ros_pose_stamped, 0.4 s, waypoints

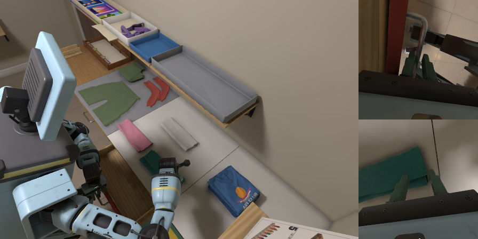R 504 -324 833, 21 0 -98, 0 -100 0, 46. L 152 -78 691, -22 -14 -97, -98 0 22, 18. Base. Camera 201 -669 1831, 44 49 -75, 77 -64 3
right_pose: {position: {x: 0.5042, y: -0.3244, z: 0.8333}, orientation: {x: -0.995, y: 0.002, z: -0.104, w: 0.002}}
right_gripper: {position: 0.0456}
left_pose: {position: {x: 0.1516, y: -0.0779, z: 0.6905}, orientation: {x: 0.706, y: -0.696, z: -0.028, w: 0.126}}
left_gripper: {position: 0.0175}
base: {forward: 0.0000, left: 0.0000, turn_left: 0.000}

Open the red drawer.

right_pose: {position: {x: 0.5038, y: -0.3245, z: 0.8335}, orientation: {x: -0.995, y: 0.003, z: -0.104, w: 0.002}}
left_pose: {position: {x: 0.1374, y: -0.0790, z: 0.6905}, orientation: {x: 0.704, y: -0.698, z: -0.031, w: 0.127}}
left_gripper: {position: 0.0167}
base: {forward: 0.0001, left: -0.0002, turn_left: 0.000}
